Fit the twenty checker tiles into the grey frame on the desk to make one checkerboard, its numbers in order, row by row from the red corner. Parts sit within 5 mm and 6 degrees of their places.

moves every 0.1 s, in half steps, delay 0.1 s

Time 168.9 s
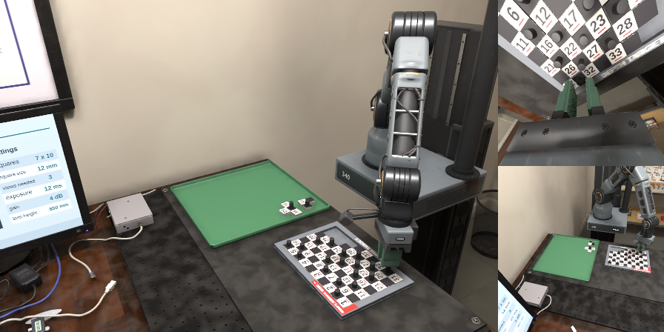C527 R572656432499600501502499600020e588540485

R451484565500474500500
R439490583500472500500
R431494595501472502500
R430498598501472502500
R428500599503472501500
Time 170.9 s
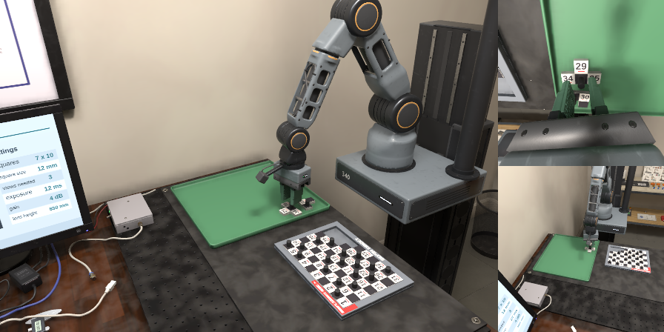C527 R525658502500600500433500574026e565534517

R500514500
R500528500500500500474
R498528501
R498518501
R500508500
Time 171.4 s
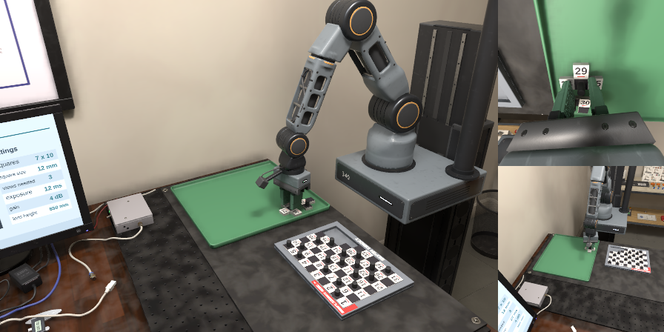C527 R525662502500600500433500574022e561536516

hold
hold
R500488500
R500474500
R503458501
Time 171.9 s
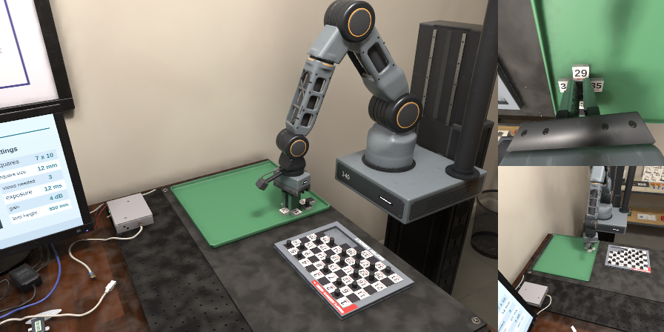C527 R525662502500600500433500574011e561536516

R504450498
R509454490
R518466480500502500500
R532478463500504500500
R547484446
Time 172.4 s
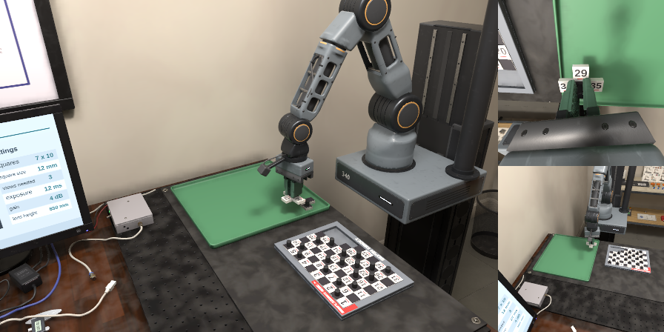C527 R527651500500600500433500575011e571530518

R557490433499504498500
R564494424499504498500
R567498421499504498500
R568500423
R564504429497504499500
